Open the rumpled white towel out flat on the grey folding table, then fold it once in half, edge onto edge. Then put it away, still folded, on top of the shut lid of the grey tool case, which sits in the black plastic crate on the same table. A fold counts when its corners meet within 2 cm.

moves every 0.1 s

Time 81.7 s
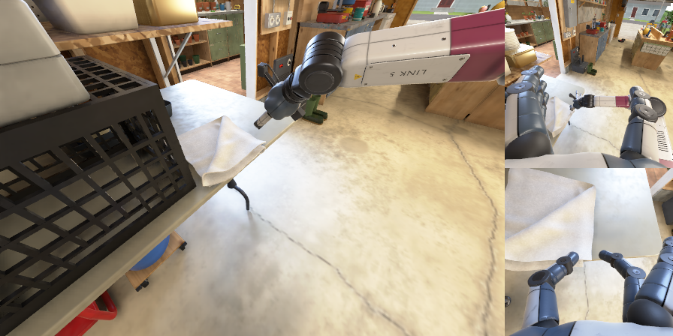C546 R507561367462574555561475576031t500475645i523603629m500523646r477603629e598504297 L508438286529521593595500470126t500576645i523426647m500426647r477426647e437471269 E493546

hold
R500500500
hold
Rt500504500m500496500
R501501500499502502500t500506499i500499501m500492498r500498501
R502502499498504504500t500503500i500501500m500497500r500499500
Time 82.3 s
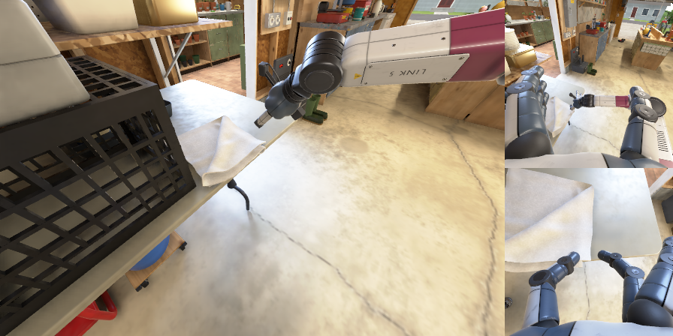C546 R508561368462574555563477574025t500478645i523602629m500520646r477602629e598504297 L508438286529521593595500470126t500576645i523426647m500426647r477426647e437471269 E493546

R503504499498507506500t500506498i500499501m500491497r500499501
R504505498498509508500t500513495i500494505m500482493r500497503
R505506498498510510500t500500501i500499500m500502501r500501499
R505506497497511511500t500496502i500504496r500501499
R505506497496512511500i500504496
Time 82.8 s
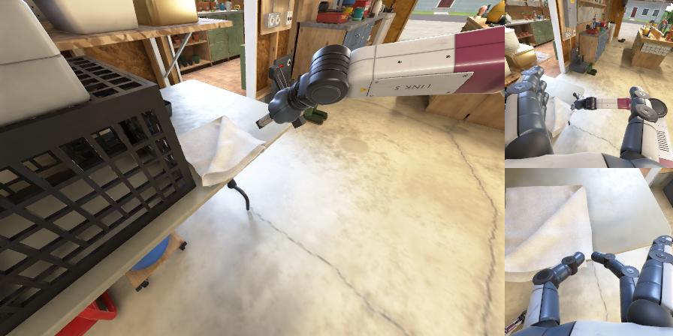C546 R510564367460571558577491564014t500483644i523597634m500514645r477601630e602507296 L508438286529521593595500470126t500576645i523426647m500426647r477426647e437471269 E493546

R505507497496513512500i500504496
R506508498497513512500i500504496
R506507498497513512500i500507494
R505507497497513512500
R505507497497513512500i500504496
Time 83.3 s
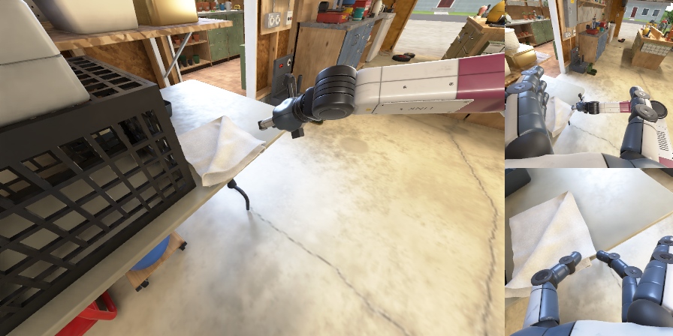C546 R513567365460566563588511545022t500479645i523600632m500519646r477602629e607514295 L508438286529521593595500470126t500576645i523426647m500426647r477426647e437471269 E493546

R505507497496513512500
R505507498496513513500
R504507498497513513500
R504507499497514512500
R503508499496513512500
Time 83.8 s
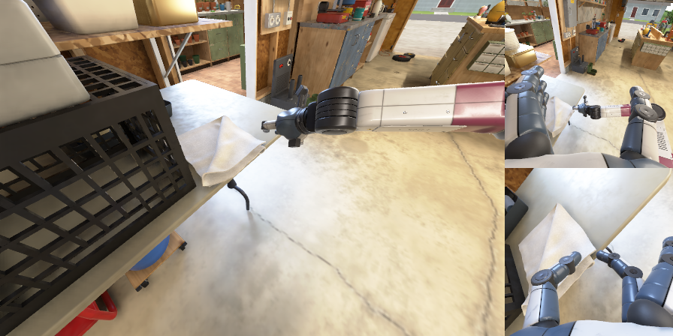C546 R515571364462561569591536519022t500479645i523602629m500519646r477602629e610521295 L508438286529521593595500470126t500576645i523426647m500426647r477426647e437471269 E493546

R502508499497513512500
R503510499497513513500
R502512500497512513500
R500515501497511514500
R499516503498511514500
